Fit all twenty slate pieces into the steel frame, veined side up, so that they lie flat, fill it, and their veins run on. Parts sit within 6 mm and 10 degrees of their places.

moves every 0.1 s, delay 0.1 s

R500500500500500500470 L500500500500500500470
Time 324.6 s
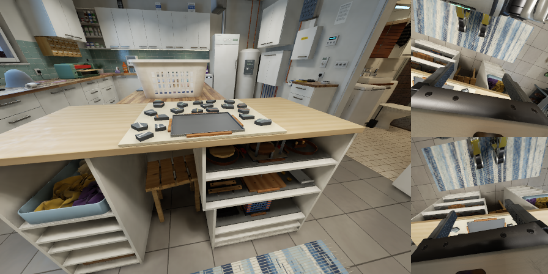C529 R518487301500600500404500472110e572467268 L460488271500600500404500472110e418468224 E484529

R503500501500502500500 L497500499500498500500
R508500502500505500500 L492500498500496500500e498500494
R516502504500510500500 L479501496500489500500e493501485
R514503503500509500500 L477502496501488500500
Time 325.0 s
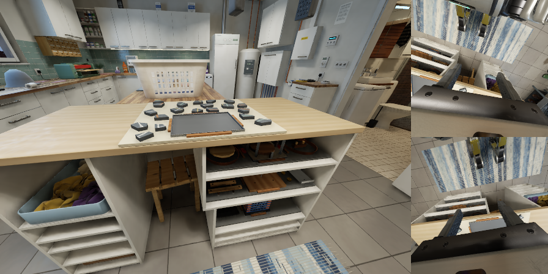C529 R521488302500600500402500479080e574467267 L455488270500600500407500464080e416468220 E484529

L486501498501493499500
R501500500 L496501500500498500500
hold
hold
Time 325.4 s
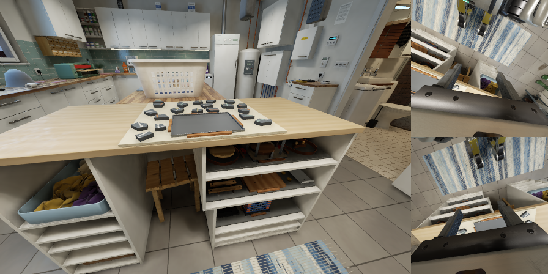C529 R523488302500600500401500483080e575468267 L452488270500600501409501458080e414469218 E484529

R500501500 L499500500
R503505501500502500500e508505505 L495504500500497500500e493504501
R509511502500506500500e516509509 L490511499500494500500e484509502
R518521504500511500500e527516513 L480521497500489500500e471517502
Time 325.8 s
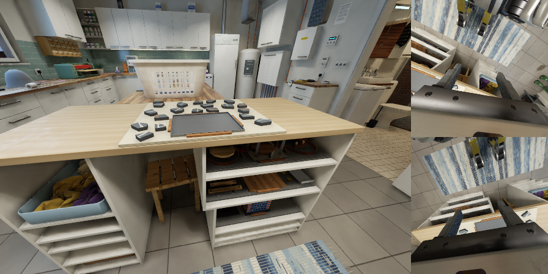C529 R525490303500600500401500487080e579470269 L450491269500600501411500454080e411470219 E484529

R525530505500516500500e536524516 L470530495500484500500e461526500
R532539506500521500500e543534519 L460538495499480499500e455534497
R537544507500525500500e546540517 L454544495499477500500e456538489
R540547508500526500500e544544512 L452547494500475500500
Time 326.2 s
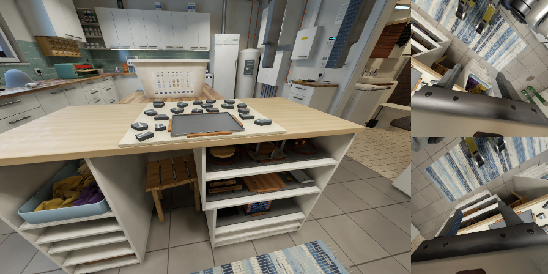C529 R538506305500600500401500516080e596483276 L434506267500600500427500431080e393484217 E484529

R540547507500526500500e540546507 L453547492500475500500e464544483
R539547507500526500500e537547502 L453546493500475500500
R538546508500525500500e533549499 L453546494499475500500
R535542506499523500500e526546497 L458541494499478501500e479546485
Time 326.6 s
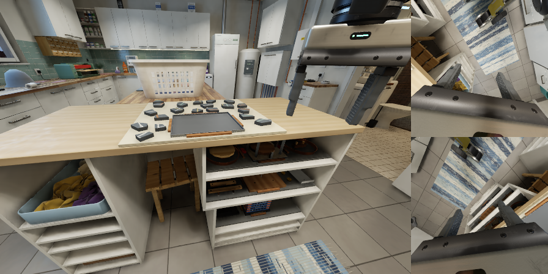C529 R555526309499600501414499552080e612503278 L414526264501600500457501409080e380503208 E484529

R530535505499520500500 L465534495499482501500e485540488
R521525504500514499500 L475524497500487501500e492526489
R513515502500508499500 L484515497500492500500e496515490
R506506501 L493506499
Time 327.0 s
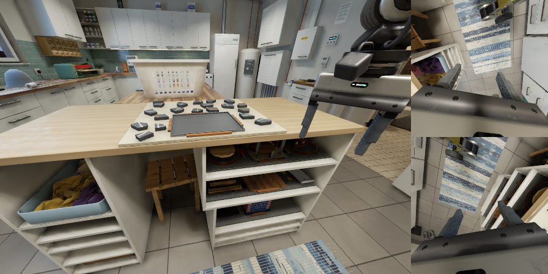C529 R564537310500600500427500568080e618514276 L403537262500600500476500403080e376514205 E484529

R502502501500501500500 L498502500
L500500500500500501500
hold
hold
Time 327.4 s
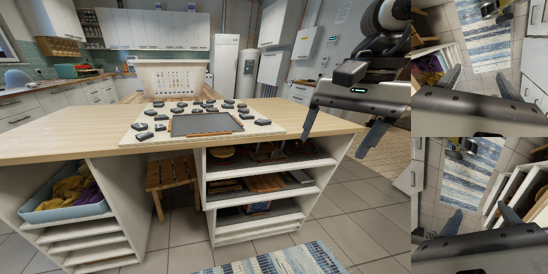C529 R565538311500600500428500570080e619516275 L402538262500600500478500402080e376516203 E484529

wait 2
Re501499500 Le500498500
Re501498500 L500501500e499497499
R500501500e502497499 Le499497499
Re502496499 Le499496498
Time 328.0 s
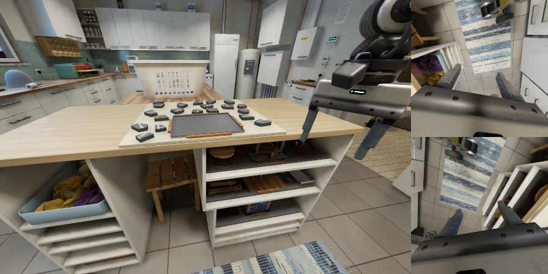C529 R565540311500600500428500570080e619517275 L402540262500600500478500403080e375517203 E484529

Re503494498 Le498494498
Re503493498 Le498493498
Re503493498 Le498493497
Re503492498 Le499492497
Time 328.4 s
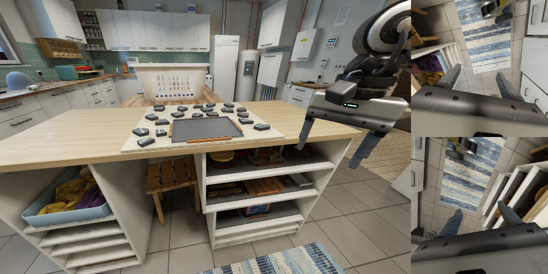C529 R565545311500600500428500570080e620520275 L402545262500600500478500403080e375520202 E484529

Re503491497 Le499491496
Re503491497 Le499491497
Re503491497 Le499490497
Re503490497 Le499490496
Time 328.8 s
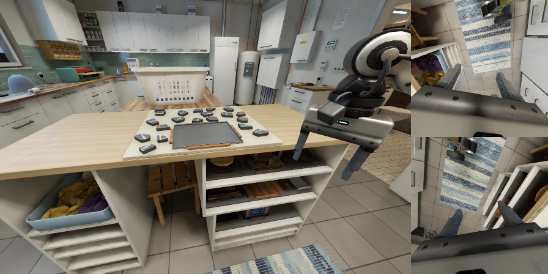C529 R565554311500600500428500570080e621524273 L402554262500600500478500403080e374524200 E484529

Re503489497 Le499489496
Re503488496 Le500488496
Re502487496 Le500488496
Re502488496 Le500488497
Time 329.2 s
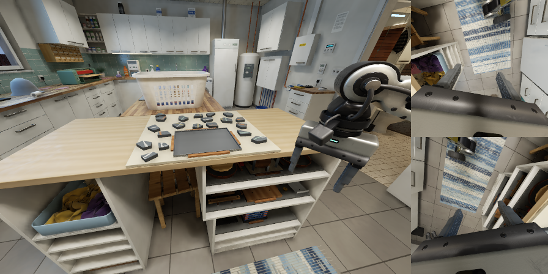C529 R565564311500600500428500570080e623529272 L402564262500600500478500403080e374529199 E484529

Re502488497 Le500488497
Re502488497 Le500487497
Re502487497 Le500486497
Re501487497 Le500487497
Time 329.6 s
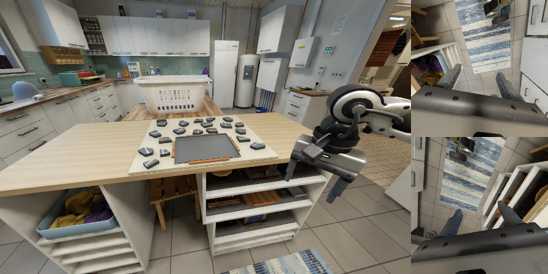C529 R565573311500600500428500570080e623532271 L402572262500600500478500403080e374532197 E484529

Re501489497 L500499500e500489498
R500499500e501491498 Le500491498
Re500493499 Le500492499
hold
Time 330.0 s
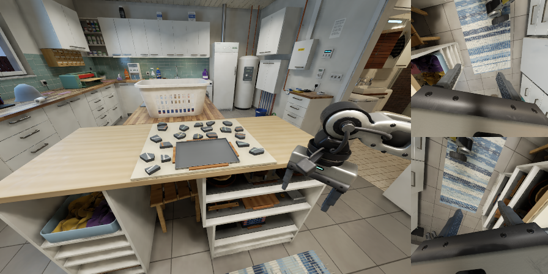C529 R565579311500600500428500570080e624534270 L402579262500600500478500403080e374535196 E484529

Re500496499 Le500496500
hold
hold
hold
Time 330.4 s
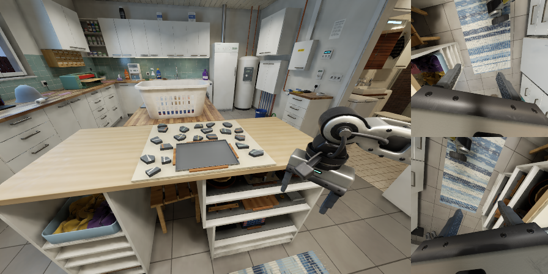C529 R565581311500600500428500570080e624535270 L402581262500600500478500403080e374535196 E484529

hold
B501500499
B507500494
B519500486
B532499476
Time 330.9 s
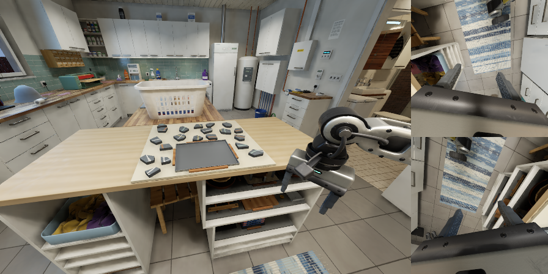C529 R565581311500600500428499570080e624535270 L402581262500600500478500403080e374535197 E484529

B543499466
L500500502 B552498459
R500500500 B559498454
L500500502 B564497450
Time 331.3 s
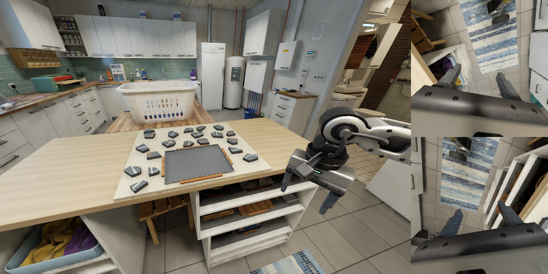C529 R565581311500600500428499570080e624535271 L402581262500600500478500403080e373535202 E484529

R501500500 B566497448
R501500500 B565497449
B561497452
B556497456
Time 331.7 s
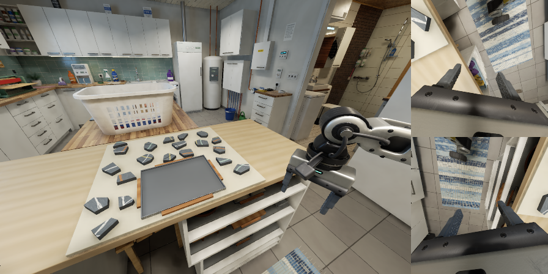C529 R565581310500600500428500570080e624535270 L402581262500600500478500403080e373535202 E484529

B548498462
B537499470
B525499480
L500499497 B513500490
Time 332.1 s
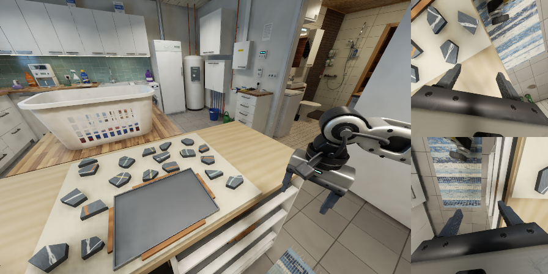C529 R565581310500600500428500570080e624535269 L402581262500600500478500403080e374535198 E484529

R500500499
hold
hold
R500500501
